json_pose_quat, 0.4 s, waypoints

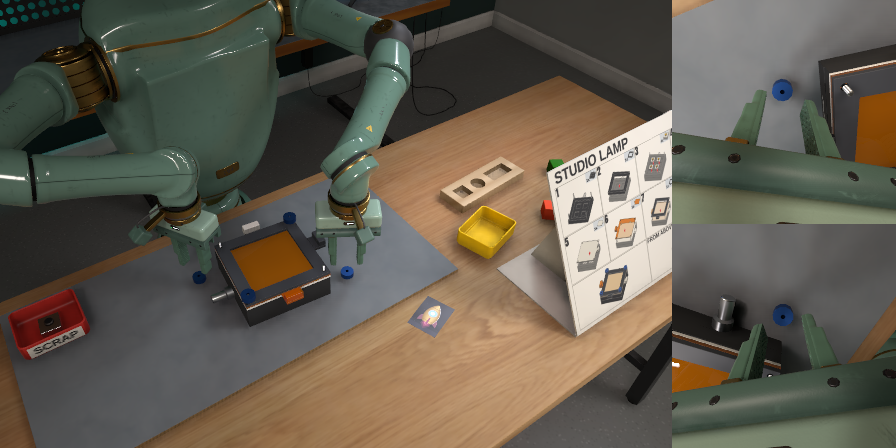R 392 -211 62, 0 0 -100, -91 -41 0, 38. L 561 9 63, -1 -1 -100, -60 -80 2, 37. Base. Camera 1107 -466 828, -56 46 -69, 64 77 -1
{"right": {"position": [0.392, -0.211, 0.062], "rotation": [0.001, -0.841, 0.542, 0.001], "gripper": 0.038}, "left": {"position": [0.561, 0.009, 0.063], "rotation": [0.008, 0.949, -0.314, -0.003], "gripper": 0.037}, "base": [0.000, 0.000, 0.000]}

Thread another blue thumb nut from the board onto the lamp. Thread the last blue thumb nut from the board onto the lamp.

{"right": {"position": [0.393, -0.210, 0.026], "rotation": [-0.001, -0.841, 0.541, 0.001]}, "left": {"position": [0.561, 0.011, 0.026], "rotation": [0.008, 0.950, -0.313, -0.003]}}
